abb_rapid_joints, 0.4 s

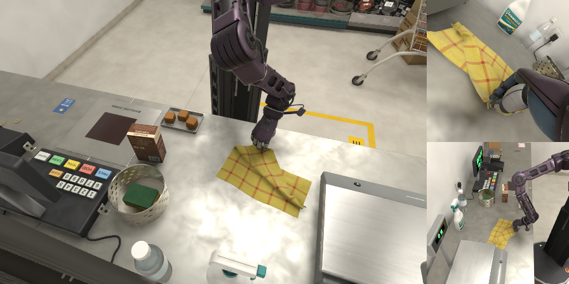R joints 71 29 -134 102 38 -80 163, 391 -195 34, 0 1 -100, 49 -87 -1, 0, tips 12 32 105, 19 43 106, 4 42 106, -11 39 102, -23 40 91. Torso joints 869. Camera 778 -568 717, -56 26 -78, 46 89 -3
MoveAbsJ [70.8,28.9,-134.4,101.7,38.3,-80.0,163.5], vmax, fine, tool0;
g_MoveTo 0.0;
Set_thumb [12.1,31.8,105.4];
Set_index [18.6,42.8,105.6];
Set_middle [3.7,42.0,106.0];
Set_ring [-11.0,38.7,102.5];
Set_little [-23.4,39.9,91.2];
Set_torso [868.8];

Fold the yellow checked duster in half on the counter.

MoveAbsJ [71.7,29.7,-134.2,103.2,38.5,-80.6,163.1], vmax, fine, tool0;
Set_thumb [13.8,47.1,99.6];
Set_index [17.3,35.0,102.5];
Set_middle [3.2,37.6,103.8];
Set_ring [-11.0,38.6,102.5];
Set_little [-23.5,39.9,91.2];
